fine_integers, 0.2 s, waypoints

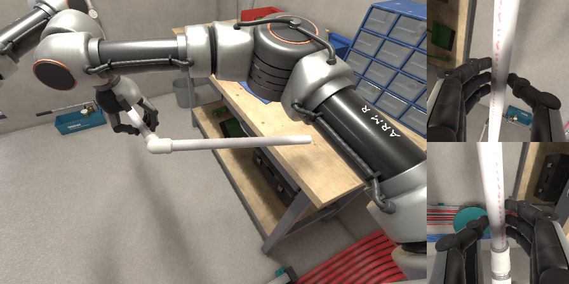R 525 149 1021, 11 -19 -97, 51 -83 22, 19, tips 0 -20 144, 23 16 147, 0 16 147, -23 16 146. L 764 295 1018, 11 -19 -98, -51 83 -22, 18, tips 0 21 144, 23 -15 147, 0 -15 146, -23 -15 147. Base. Head -5 48. Camera 130 -8 1380, 67 -6 -74, -9 -100 0
52477,14886,102114,28113,7982,751,1859,0,-2005,14431,2303,1620,14655,0,1624,14654,-2303,1625,14649,76381,29544,101752,-8379,29558,-3353,1846,0,2081,14443,2303,-1542,14652,0,-1535,14649,-2303,-1536,14653,0,0,0,-891,8380

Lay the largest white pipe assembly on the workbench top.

52365,14946,102228,28061,7972,782,373,0,396,13409,2303,-105,13901,0,-38,13958,-2303,-39,13953,76279,29609,101858,-8373,29544,-3397,370,0,-383,13399,2303,173,13910,0,180,13908,-2303,2,14058,2020,-5699,-389,-892,8378
